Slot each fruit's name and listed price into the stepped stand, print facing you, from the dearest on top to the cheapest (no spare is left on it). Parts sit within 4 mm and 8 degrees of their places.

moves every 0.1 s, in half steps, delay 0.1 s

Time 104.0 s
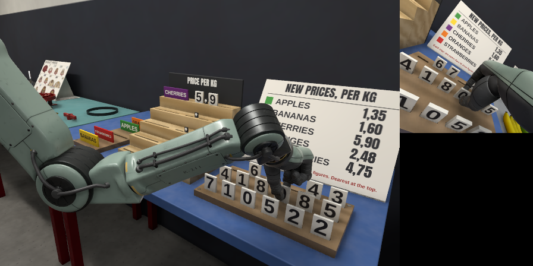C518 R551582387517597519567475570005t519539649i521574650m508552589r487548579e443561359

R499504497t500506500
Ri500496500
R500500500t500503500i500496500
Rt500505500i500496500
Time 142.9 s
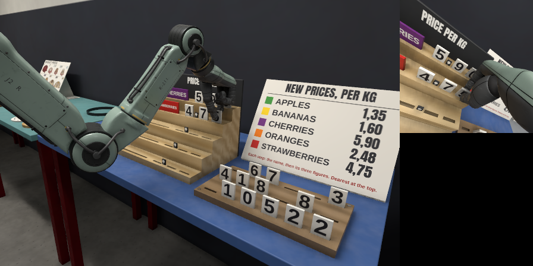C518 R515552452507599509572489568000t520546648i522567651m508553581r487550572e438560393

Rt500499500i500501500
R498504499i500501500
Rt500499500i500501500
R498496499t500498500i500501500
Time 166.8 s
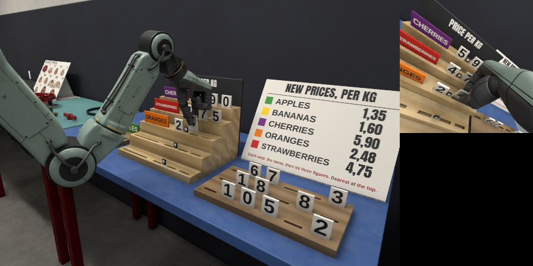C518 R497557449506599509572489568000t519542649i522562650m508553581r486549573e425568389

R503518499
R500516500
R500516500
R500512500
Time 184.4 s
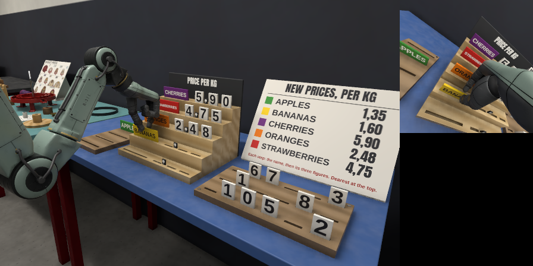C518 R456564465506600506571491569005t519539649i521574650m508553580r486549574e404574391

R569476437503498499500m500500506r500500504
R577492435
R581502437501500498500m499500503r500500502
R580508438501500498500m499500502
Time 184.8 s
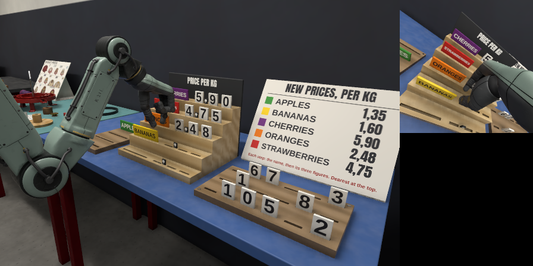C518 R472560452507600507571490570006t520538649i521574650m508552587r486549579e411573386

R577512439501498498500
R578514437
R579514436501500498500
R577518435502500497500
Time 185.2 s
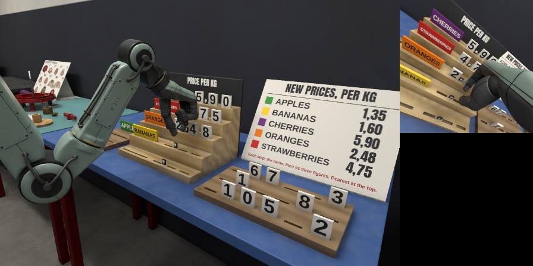C518 R489563438507599508570489571005t520538649i521574650m508552589r486549580e417573380

R575522433
R574524435501500498500
R575524438502500497500
R577522439
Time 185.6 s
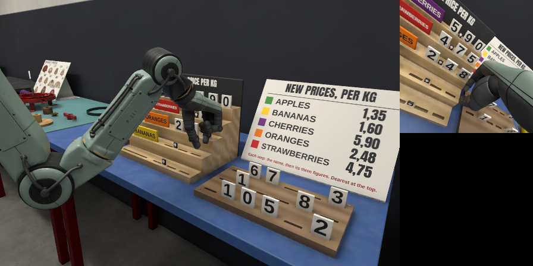C518 R506568423508599510569487571005t520538649i521574650m508552589r486549580e423572374

R578520440501500498500
R575522442
R569526444499500497500
R551532454500500496500
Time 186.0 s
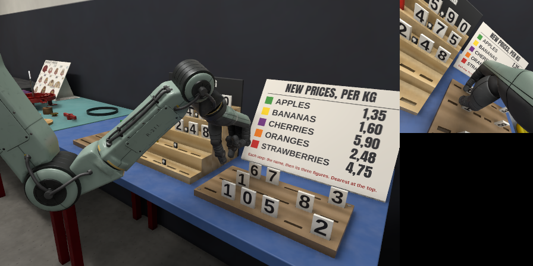C518 R524573410508599511569486571005t520538649i521574650m508552589r486549580e431568369

R533534469
R514534485
R502530497
R499518502500500500500
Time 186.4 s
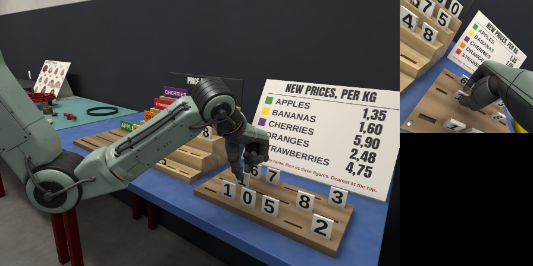C518 R530580404510599512568485571006t520538649i521574650m508552589r486549580e431569367

hold
hold
hold
R498502499t500503499i500499500
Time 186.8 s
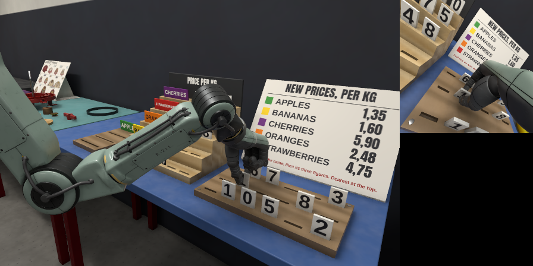C518 R530581404510599512568485571006t520538649i521574650m508552589r486549580e430569367

R499504497t500507499i500496500
Rt500506500
Ri501495500
Rt500503500i501495500
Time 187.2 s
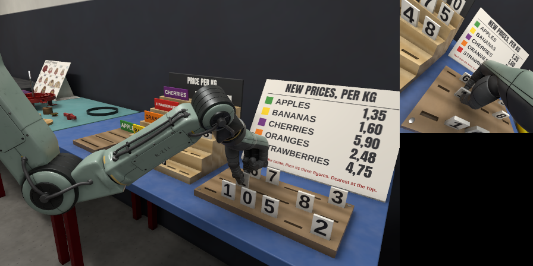C518 R530582404510599512568485571000t520544649i521570650m507552589r486549580e430569367

Rt500505500i501495500
Rt500505500i500495500
Rt500503499i500497499r500500499
R499490497t500504498i500495498m501500497r500500496
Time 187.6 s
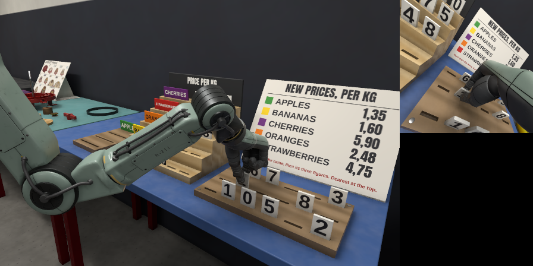C518 R530582404510599512568485571000t520546650i522568651m507552589r486549580e430569367

R499478497m501500496
R498458503t500507498i501493498r500500496
R494444510m500500496r500500497
R477434526
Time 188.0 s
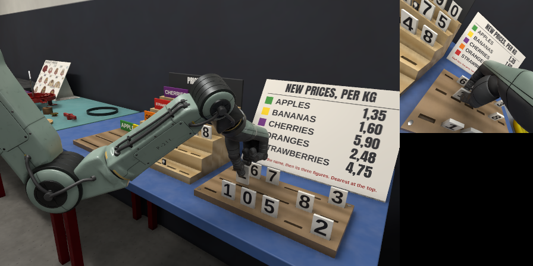C518 R529575404510599512568485571000t519546649i522567650m508552585r486549575e432568367

R457432540m500500497r500501498
R440442548499500502500
R430454554498502503500
R425468558
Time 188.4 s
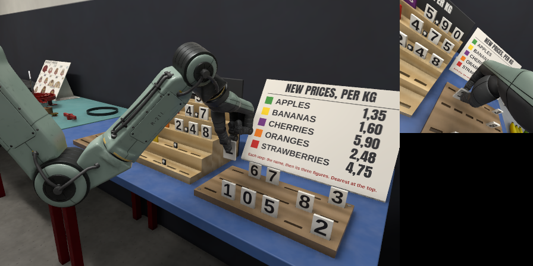C518 R517560415510599511569486571000t519546649i522567650m508552582r486550573e432567373

R423480561
R421488564499500502500
R423490565499502502500
R423494565
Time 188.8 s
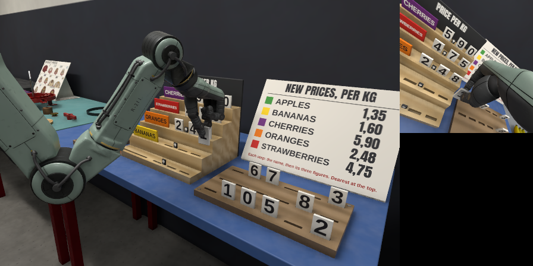C518 R500557429510599510570486570000t519546649i522567650m508552582r486550573e425570379

R424500564498500503500
R428506561
R433508560499502502500
R440512553
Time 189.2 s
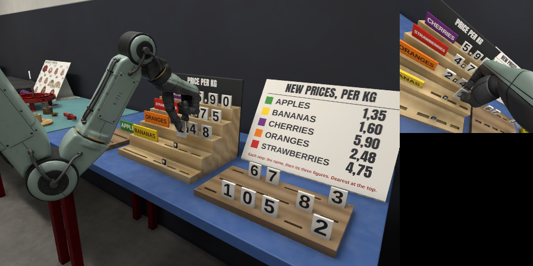C518 R483558442508599508571488569000t519546649i522567650m508552582r486550573e416572384

R452518541
R472526523
R491534506
R499528502
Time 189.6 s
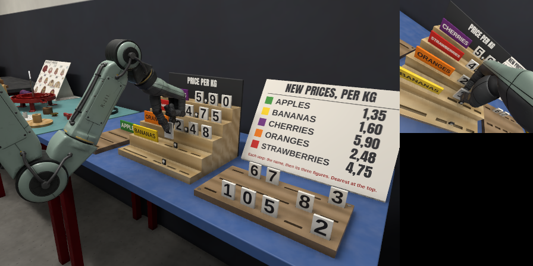C518 R477563448508599508571488569000t519546649i522567650m508552582r486550573e409574383

R500516500t502507498m500501499r500500499
hold
R500502500
hold
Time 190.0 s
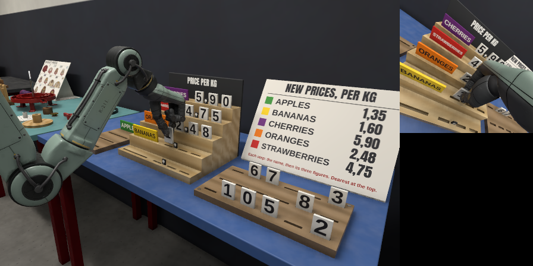C518 R477565448508599509571488569000t520546649i522567650m508553581r486550572e408575382

hold
R500506504501500503500
R500514507500500504500
R499516506
R498514503
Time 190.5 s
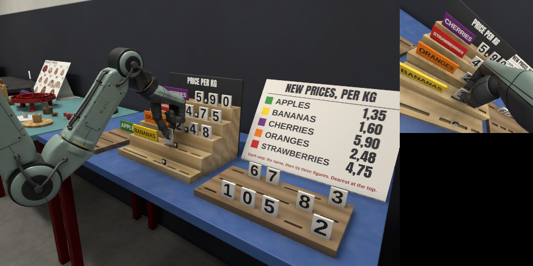C518 R477567449506599508571490569000t520546649i522567650m508553581r486550572e407575382

R497514501
R497516501
R499514502
R502510501
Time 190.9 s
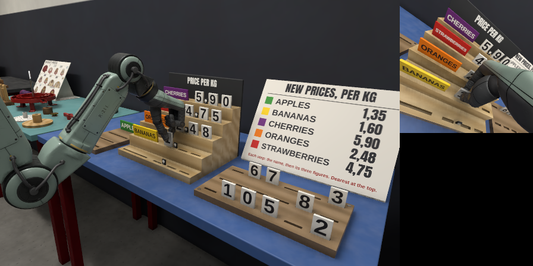C518 R476571450506599508571490569000t520546649i522567650m508553581r486550572e405576381

hold
hold
hold
R499502502t501503499i501497499
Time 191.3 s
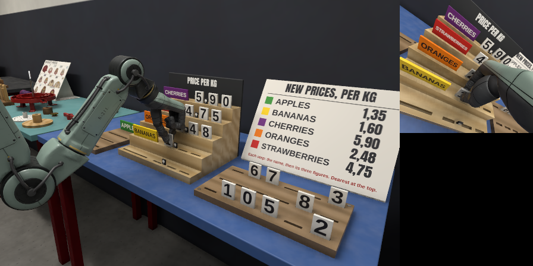C518 R476571450506599508571490569000t519546649i522567650m508553581r486550572e405576380

R499504502t500499500i500499500
Ri500501500
R500502500
Rt501499500i500501500
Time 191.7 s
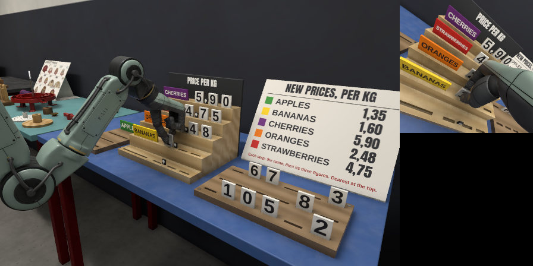C518 R476572450506599508571490569000t519545649i522568651m508553581r486550572e405576380

R499496497i500502500
R499482497t500495500i499505500
R504464498t500494500i499506500m500499504r500499504
R517456484m500499506r500499506
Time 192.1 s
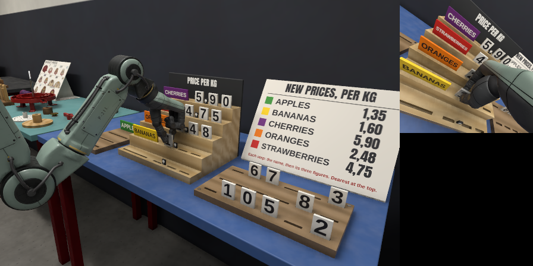C518 R476569449506599509571490569001t519542649i521571651m508553581r486550572e407575382

R531454468i500502500m500500506r500499506
R553460451501498498500
R572468439m499500503r500500502
R583478436
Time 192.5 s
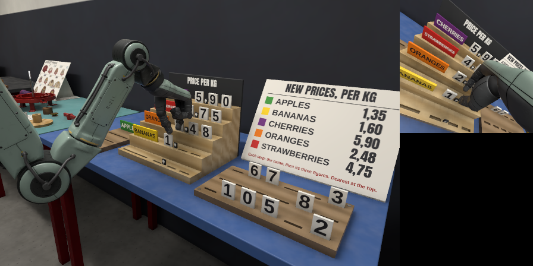C518 R485560441507599509571488570006t519538649i521574651m508553588r486548579e418572382

R586488440501498498500
R589498446
R593504451
R595510459499500497500
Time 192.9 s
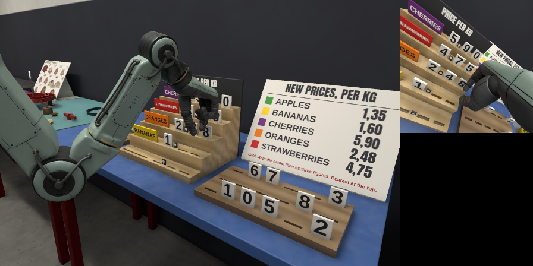C518 R505558428507599510570488571006t519538649i521574651m507552589r486549579e430568378

R593516465500498496500
R593524470
R593534474502500497500
R587546480502500497500
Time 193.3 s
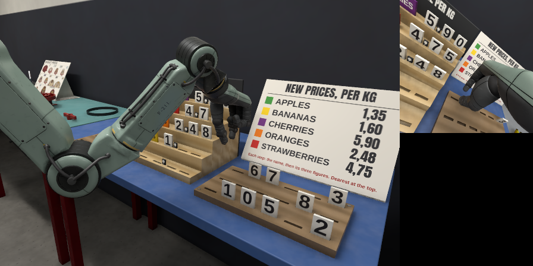C518 R523561421508599510569487572006t519538649i521574651m507552589r486549579e437564376

R578556484
R551566489500500496500
R524570496
R506556501
